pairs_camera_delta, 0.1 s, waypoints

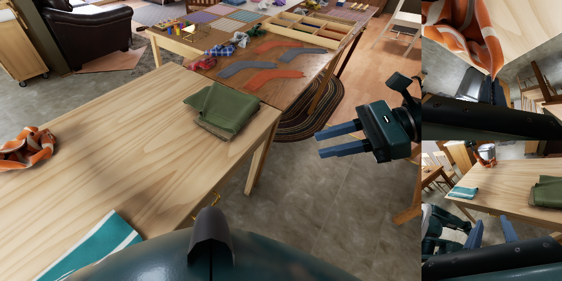R 236 7 424, -80 28 53, 18 -73 66, 38. L -758 35 567, -48 54 69, -12 74 -66, 4. Base. Head 0 48. Camera 1420, 0 -67 -74

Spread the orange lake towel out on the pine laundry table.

R: position x=+0 y=+0 z=+0 | L: position x=+16 y=-20 z=-20 rotation rx=+0.1 ry=-0.3 rz=+0.7 grip=-4 | base forward=+0 left=+0 turn_left=+0.0 | head pan=+0.8 tilt=-0.5
